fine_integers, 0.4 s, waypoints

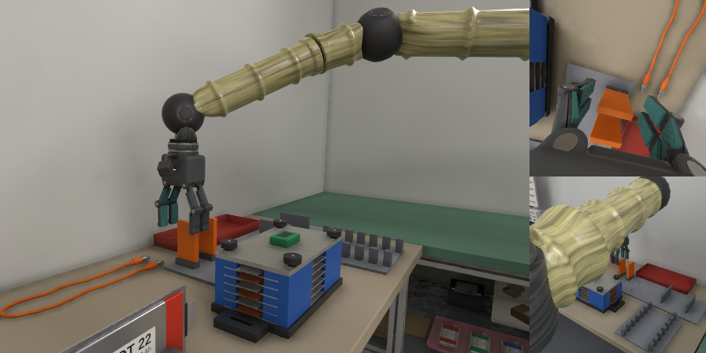R 964 -64 929, 0 0 -100, 96 -29 0, 80. Base. Camera 596 612 1130, 27 -96 -13, -96 -27 3
96406,-6428,92857,25224,18693,-29,8002,0,0,0

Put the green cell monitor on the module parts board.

96138,-6393,96138,25191,18671,-67,8000,0,0,-13
